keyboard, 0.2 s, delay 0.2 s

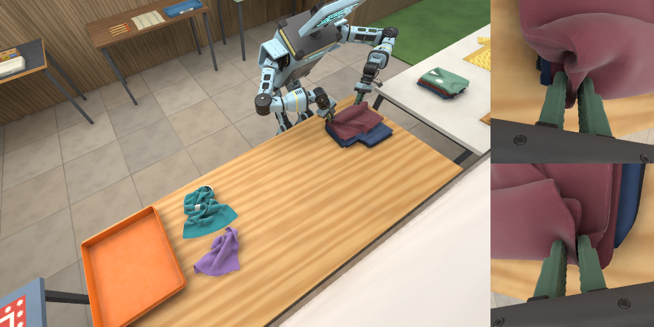R 446 1012 1001, 51 86 0, -70 41 -58, 13. L 634 1013 1118, -23 86 -46, -83 -42 -36, 14. Base. Camera 1874, -7 82 56, 100 8 0

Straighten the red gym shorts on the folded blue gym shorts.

R> a5 r2 s3 z19 L> d4 r2 w3 z18
